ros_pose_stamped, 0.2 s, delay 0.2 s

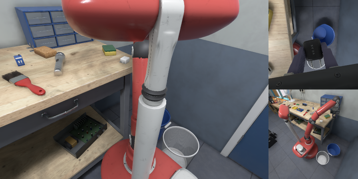R 430 -295 951, 15 -11 -98, 19 -97 14, 35. Camera -176 332 1168, 56 -60 -57, -71 -71 6
pose: {position: {x: 0.4300, y: -0.2953, z: 0.9506}, orientation: {x: 0.990, y: 0.102, z: 0.068, w: 0.064}}
gripper: {position: 0.0351}

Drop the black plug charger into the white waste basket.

pose: {position: {x: 0.3515, y: -0.3528, z: 0.9141}, orientation: {x: 0.995, y: 0.095, z: 0.017, w: 0.026}}
gripper: {position: 0.0221}
